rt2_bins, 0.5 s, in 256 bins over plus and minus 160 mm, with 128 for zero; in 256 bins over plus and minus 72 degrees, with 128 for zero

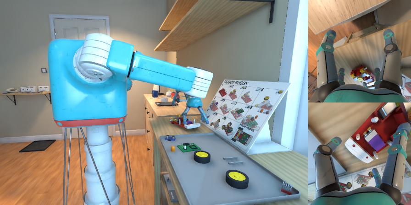R 493 -21 866, 0 0 -100, 98 22 0, 107, tips 0 -60 124, 93 0 111, 0 60 123, -96 0 109. L 551 258 913, 0 0 -100, 96 27 0, 126, tips 0 73 123, 72 0 123, 0 -73 123, -72 0 123. Base. Camera 63 -761 1111, 27 95 -17, 96 -27 -1

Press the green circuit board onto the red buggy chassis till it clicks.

0 128 127 138 128 128 128 39 128 128 128 128 128 128 128 128 128 128 128 128 128 128 128 128 128 128 0 128 128 128 128 128 128 128 128 128 128 128 128 128 128 128
